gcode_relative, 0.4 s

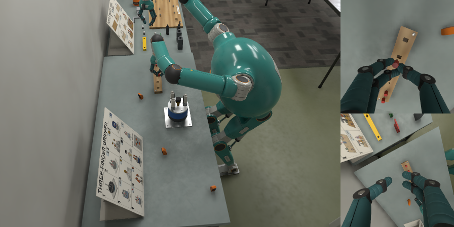R 520 -356 292, -1 0 -100, -91 41 1, 22, tips 0 -20 146, 12 19 147, -12 19 147. L 478 -107 87, 1 0 -100, 96 27 1, 0, tips 0 8 144, 12 -14 147, -12 0 143. Base. Camera 517 1112 1153, -6 -64 -77, -100 9 0

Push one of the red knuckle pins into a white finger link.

M100 (base) -48.4 56.8 -0.1
